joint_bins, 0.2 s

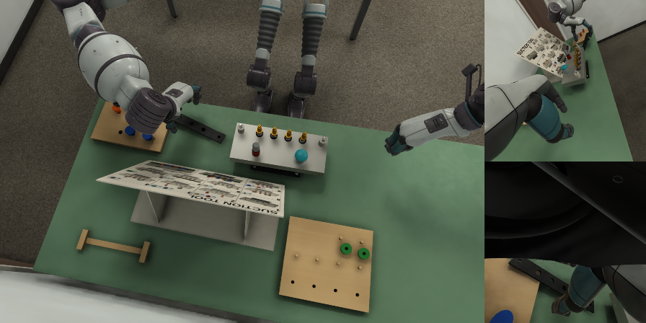R joints 119 55 -81 105 122 -109 -107, 598 -266 867, -1 -2 -100, -96 28 0, 90, tips 22 3 153, 34 112 154, 9 116 154. L joints -22 101 64 113 119 -62 -37, 629 352 942, 0 0 -100, -43 90 0, 17, tips 21 -32 153, 23 -84 155, 8 -55 93. Torso joints 279. Base. Camera 1052 36 1772, -35 -10 -93, -19 98 -3

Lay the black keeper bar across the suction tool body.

127 127 127 127 127 127 130 153 128 133 128 128 122 128 128 122 128 128 128 128 128 128 128 128 36 128 128 128 128 128 128 128 128 128 128 128 128 128
